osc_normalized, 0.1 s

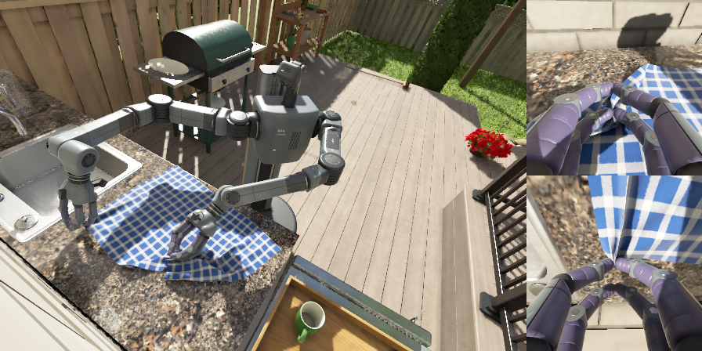R 377 -858 43, 26 -27 -93, 71 70 0, 0, tips 22 -9 176, 22 10 176, -22 6 177, -22 -6 177. L 556 -531 38, 51 -74 -44, -82 -57 0, 0, tips 22 4 177, 22 -8 177, -22 -11 176, -22 8 177. Camera 1010 -460 864, -66 28 -69, 26 96 14

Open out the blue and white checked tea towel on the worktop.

[0.019, -0.017, -0.013, 0.000, 0.000, 0.000, 1.00, 0.000, 0.000, 0.000, 0.000, 0.000, 0.000, 0.000, 0.000, 0.000, 0.000, 0.000, 0.000, 0.005, -0.004, 0.006, 0.000, 0.000, 0.000, 1.00, 0.000, 0.106, 0.050, 0.000, -0.119, 0.069, 0.000, -0.112, 0.063, 0.000, 0.119, 0.069]
